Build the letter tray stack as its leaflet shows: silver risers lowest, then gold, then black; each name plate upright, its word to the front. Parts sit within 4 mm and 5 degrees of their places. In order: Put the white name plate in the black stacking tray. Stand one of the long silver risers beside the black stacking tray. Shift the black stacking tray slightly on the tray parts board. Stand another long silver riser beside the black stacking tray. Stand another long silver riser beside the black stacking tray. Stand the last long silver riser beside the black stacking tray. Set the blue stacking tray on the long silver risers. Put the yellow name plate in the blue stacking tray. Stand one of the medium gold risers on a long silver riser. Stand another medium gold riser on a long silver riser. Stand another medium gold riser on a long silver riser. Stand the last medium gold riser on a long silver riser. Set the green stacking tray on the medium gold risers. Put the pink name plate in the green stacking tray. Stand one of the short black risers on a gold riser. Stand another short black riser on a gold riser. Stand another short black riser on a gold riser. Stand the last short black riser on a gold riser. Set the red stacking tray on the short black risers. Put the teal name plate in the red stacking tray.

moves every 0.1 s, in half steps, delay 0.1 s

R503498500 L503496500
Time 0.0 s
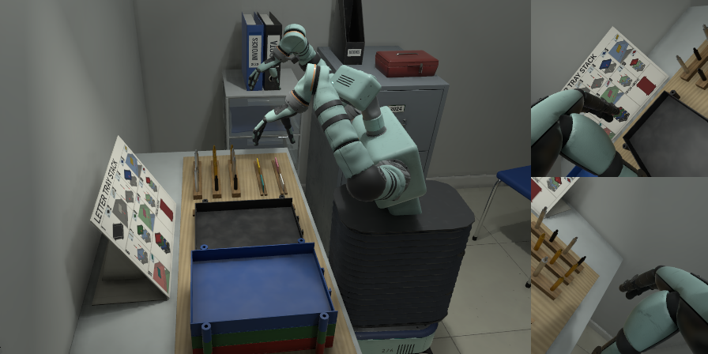C532 R505646638500600500400500494081t513490603i518589604m503589605e551640700 L511641523500600500600500506081t513510603i518411604m503410605e567642475

R504490501 L504490501e502492501
R507474501499500502500e511474499 L509474502500500503500e514472501
R512456502500500503500e520454501 L512456502e523452503
R512444502500500503500e521444496 L512444502e522442505
R507442501e518442494 L507442501e517440508
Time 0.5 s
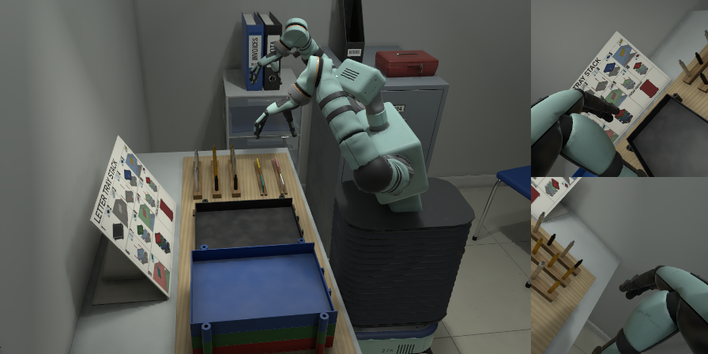C532 R506638638499600500400499494081t513490603i518589604m503589605e555631700 L512632523499600501600501506081t513510603i518411604m503410605e572632476

R500454500e514450496 L502454501e513450506
R497464500e512456497 L497462500e510456503
R497464500e512456497 L497462500e510456503
R500460500e512454497 L500462500e510456503
R502460501e511454496 L503462500e509456505
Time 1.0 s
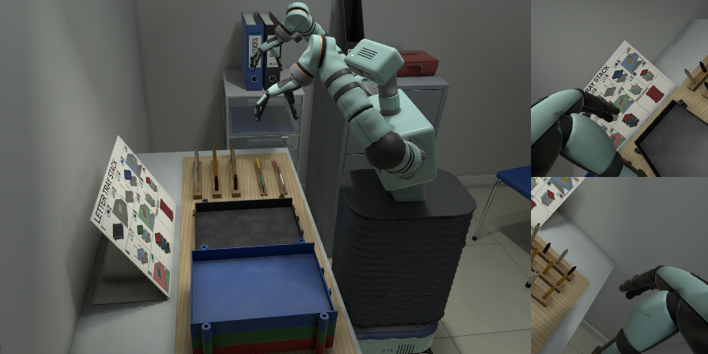C532 R506627638499600500400499494081t513490603i518589604m503589605e559619699 L512622523499600501600501506081t513510603i518411604m503410605e575621477

R500466500500500500500e510458497 L500464500e508458503
R497474500e507460498 L496474502500500500500e508460503
R494488501e506472499 L494488501e504472501
R496500499498500499500 L497498500498500499500
hold
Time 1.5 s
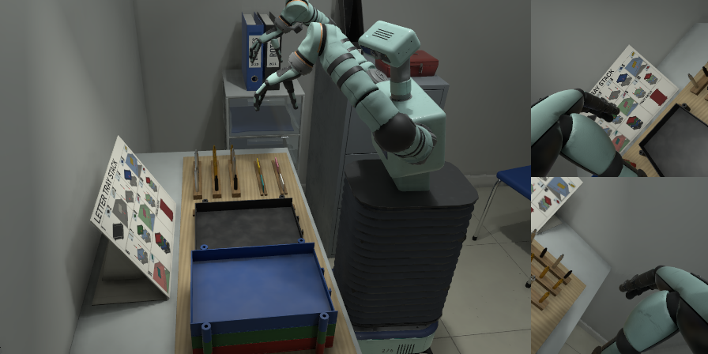C532 R505622638500600500400500494081t513490603i518589604m503589605e562608699 L511616523500600500600500506081t513510603i518411604m503410605e578610477

R502496501500500500500
L503494500502500501500
hold
B500503500
B502511500
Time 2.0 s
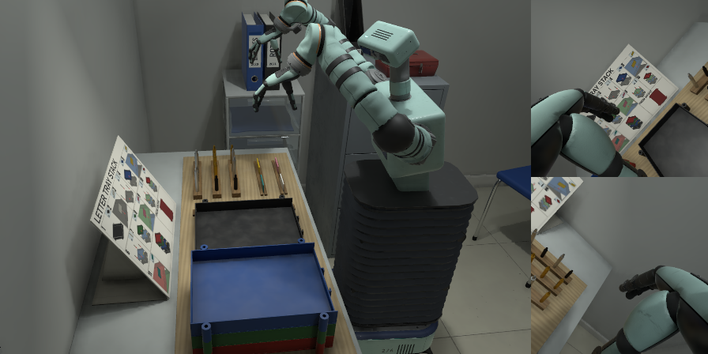C532 R505622638500600500400500494081t513490603i518589604m503589605e562608699 L511616523500600501600500506081t513510603i518411604m503410605e578610477

B504522500
B505534500
B507544500
B508552501
B509559501
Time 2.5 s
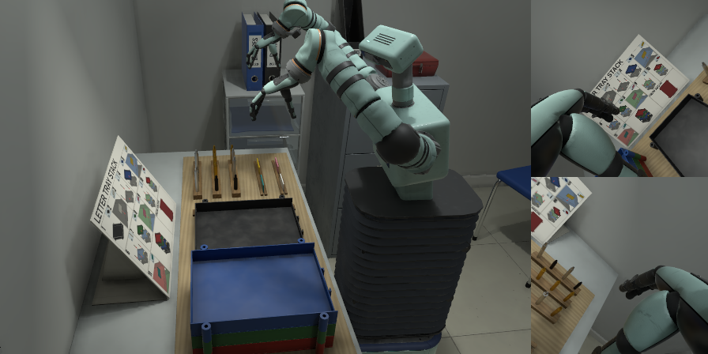C532 R503622621500600500400500494081t513490603i518589604m503589605e560608684 L509616506500600501600500506081t513510603i518411604m503410605e577611462

B509562500
R502496501 B510562500
B510561501
B509558501
B508552500
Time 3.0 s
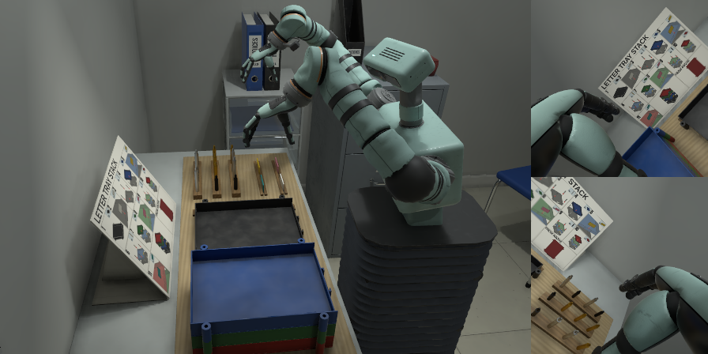C532 R499622582500600500400500493081t513490603i518589604m503589605e557608644 L506616467500600501600500506081t513510603i518411604m503410605e573610422

B506543500
B505533501
B504522501
B502510500
hold
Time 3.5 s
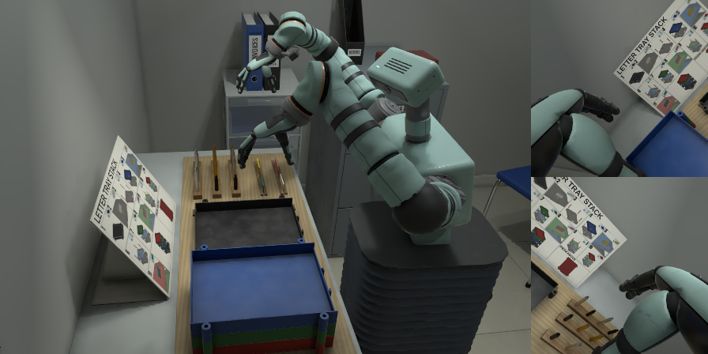C532 R498621566500600500400500493081t513490603i518589604m503589605e555608628 L505616451500600501600500506081t513510603i518411604m503410605e572610407

hold
hold
hold
hold
hold
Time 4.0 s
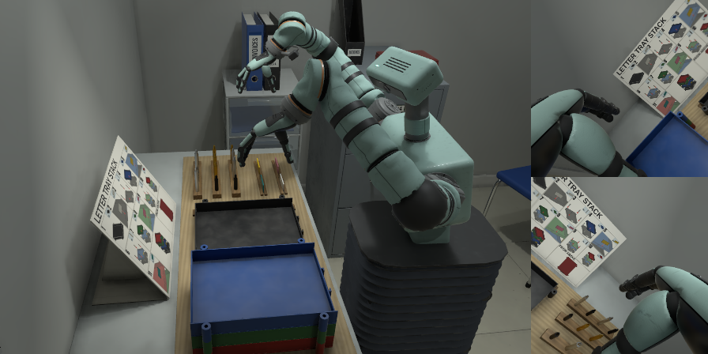C532 R498621567500600500400500493081t513490603i518589604m503589605e555608628 L505616452500600501600500506081t513510603i518411604m503410605e572610406

hold
hold
hold
hold
R506486499e501490498 L506486499e500490503
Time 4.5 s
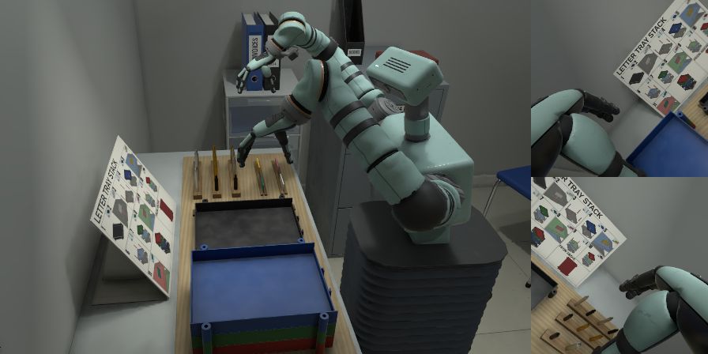C532 R498621567500600500400500493081t513490603i518589604m503589605e555608628 L505616452500600501600500506081t513510603i518411604m503410605e572610406

R507470501e508472496 L507470501e505474504
R507458501e511458496 L507458501e509460505
R504462501e508460496 L504462501e506462505
R500480500e502474497 L499478502e500476503
R496498499e497492498 L494498501
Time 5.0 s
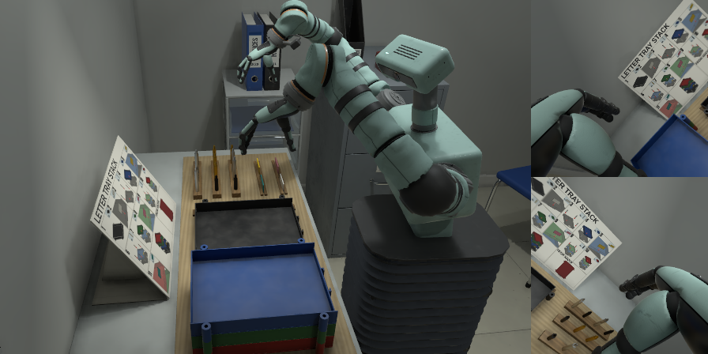C532 R499613567500600500400500493081t513490603i518589604m503589605e558599627 L506608452499600501600500506081t513510603i518411604m503410605e574601407

hold
hold
hold
R506494502
hold
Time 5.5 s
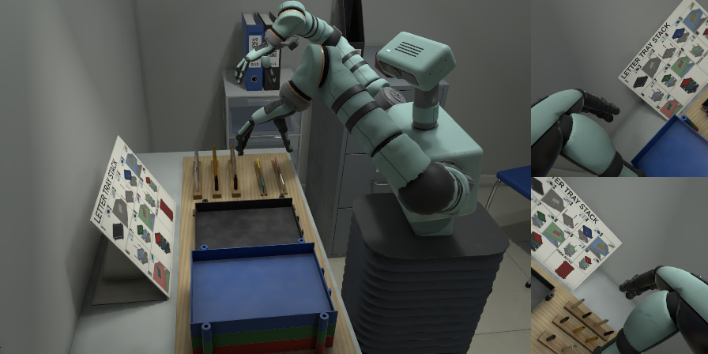C532 R498614567500600500400500493081t513490603i518589604m503589605e558599627 L504609452500600501600500506081t513510603i518411604m503410605e574602407

R505498497496500499500
R503506490490502497500
R504514482484504495500e499506502
R507518475475506490500e502506504
R513522467466508485500e499512507
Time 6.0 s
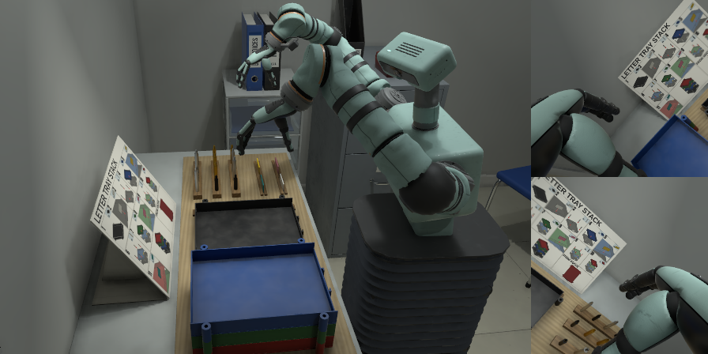C532 R499617562505599487400504496081t513490603i518589604m503589605e558600628 L504609452500600501600500506081t513510603i518411604m503410605e574602407

R517524460458512479500e497516510
R522526453450516473500e497518513
R527524447441522465500e500520516
R530518442432528456500e500524516
R529510441426534446500e502526517
